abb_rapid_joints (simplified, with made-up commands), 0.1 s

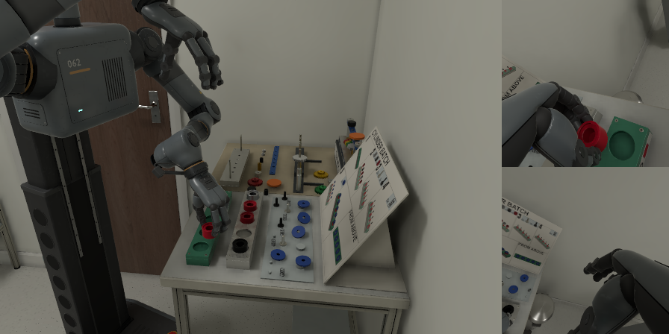R joints 83 65 -40 114 -103 102 -118, 469 -85 489, 0 0 -100, 100 0 0, 96, tips 17 -13 122, 29 106 123, 6 107 125, -18 107 121. L joints 23 34 -67 119 0 -76 65, 441 -2 84, 0 1 -100, -97 25 0, 32, tips 17 -21 123, 26 -70 125, 6 -68 124, -13 -42 57. Torso joints 790. Base. Camera 907 -680 645, -41 80 -43, 89 46 0
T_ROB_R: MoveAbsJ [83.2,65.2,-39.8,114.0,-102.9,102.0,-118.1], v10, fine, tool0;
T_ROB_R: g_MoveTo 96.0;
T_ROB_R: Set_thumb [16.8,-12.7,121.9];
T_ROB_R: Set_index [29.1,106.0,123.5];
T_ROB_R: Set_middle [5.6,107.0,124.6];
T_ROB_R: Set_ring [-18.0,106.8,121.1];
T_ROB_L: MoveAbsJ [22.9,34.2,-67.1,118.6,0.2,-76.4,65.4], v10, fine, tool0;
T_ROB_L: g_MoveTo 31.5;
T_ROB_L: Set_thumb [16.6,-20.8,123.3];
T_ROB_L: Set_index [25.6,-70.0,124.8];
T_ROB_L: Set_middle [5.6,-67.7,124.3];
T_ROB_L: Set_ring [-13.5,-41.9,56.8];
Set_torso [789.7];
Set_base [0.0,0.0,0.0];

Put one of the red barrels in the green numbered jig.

T_ROB_L: MoveAbsJ [22.5,32.3,-68.8,117.1,-1.8,-76.5,66.5], v150, fine, tool0;
T_ROB_L: g_MoveTo 16.7;
T_ROB_L: Set_thumb [18.0,-36.7,120.3];
T_ROB_L: Set_index [24.6,-61.3,123.0];
T_ROB_L: Set_middle [5.6,-61.1,122.2];
T_ROB_L: Set_ring [-13.2,-41.2,57.2];
Set_base [-0.2,0.0,0.0];
